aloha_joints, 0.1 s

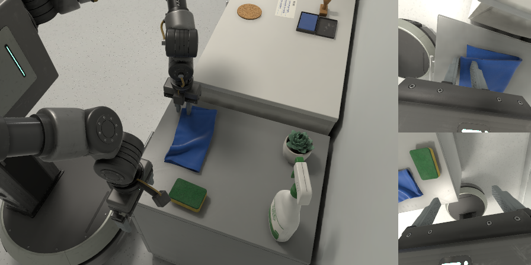R joints 129 3 -138 104 -38 29 -172, 511 -96 178, 0 0 -100, 0 -100 0, 110. L joints 98 43 -120 114 -65 -4 -109, 459 309 20, 0 0 -100, 100 4 0, 26. Torso joints 553. Camera 740 -319 886, -19 53 -83, 94 34 0
[1.716, 0.746, -2.100, 1.987, -1.134, -0.070, -1.904, 0.23, 2.258, 0.047, -2.413, 1.813, -0.660, 0.502, -3.010, 1.00, 0.553]

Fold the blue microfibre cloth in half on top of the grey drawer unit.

[1.717, 0.746, -2.100, 1.987, -1.134, -0.070, -1.904, 0.20, 2.258, 0.047, -2.413, 1.813, -0.660, 0.502, -3.010, 1.00, 0.553]
